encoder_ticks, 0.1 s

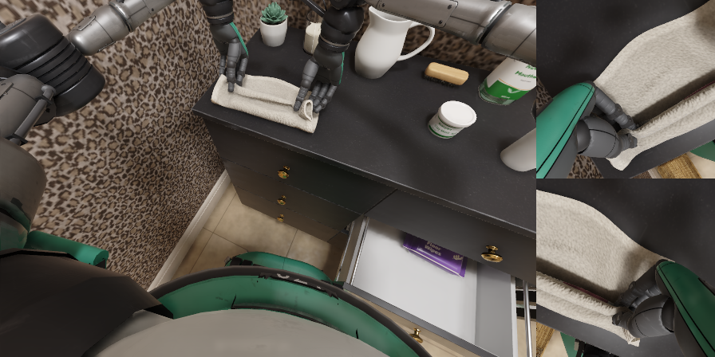R joints 96 12 -94 65 100 -82 71, 514 47 883, -66 31 -68, 67 -17 -72, 0, tips 16 36 126, 22 52 126, 2 48 125, -12 43 120, -28 49 109. L joints 85 35 -72 63 84 -98 20, 545 223 883, -71 -1 -70, -70 14 70, 0, tips 13 -36 126, 21 -51 126, 4 -52 125, -12 -45 120, -28 -49 109. Torso joints 220. Base. Head 14 55. Camera 132 17 1249, 42 14 -90, 24 -97 -4
3141,2184,980,2783,3190,1112,2857,0,16,36,126,22,52,126,2,48,125,-12,43,120,-28,49,109,3013,2451,1223,2760,3005,930,2274,0,13,-36,126,21,-51,126,4,-52,125,-12,-45,120,-28,-49,109,220,0,0,2048,2207,2674

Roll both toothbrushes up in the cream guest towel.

3147,2192,973,2803,3164,1133,2868,0,15,45,122,21,51,125,4,52,124,-12,54,122,-28,56,109,3006,2463,1232,2778,2997,961,2277,0,15,-45,123,20,-52,125,4,-54,125,-13,-54,121,-28,-56,109,220,0,0,2048,2206,2673
